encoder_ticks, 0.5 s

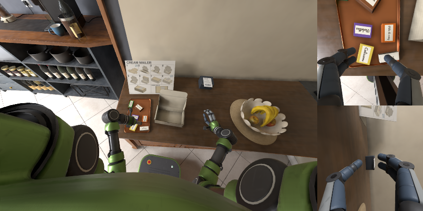R joints 30 -12 104 37 -68 -62, 533 -281 90, 90 41 -12, 11 5 99, 36, tips 0 -27 145, 12 26 147, -12 26 147. L joints 24 -21 130 45 -106 75, 361 245 86, 28 0 -96, 1 -100 0, 65, tips 0 42 145, 12 -41 146, -12 -41 147. Torso joints 679. Base. Camera 98 12 839, 50 9 -86, 18 -98 0
2389,1906,3230,2469,1277,1346,36,0,-27,145,12,26,147,-12,26,147,2317,1807,3523,2561,837,2902,65,0,42,145,12,-41,146,-12,-41,147,679,0,0,2048

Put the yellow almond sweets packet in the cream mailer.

2388,1906,3230,2468,1277,1346,36,0,-27,145,12,26,147,-12,26,146,2375,1783,3536,2558,798,2860,65,0,43,145,12,-41,146,-12,-41,146,679,0,0,2048
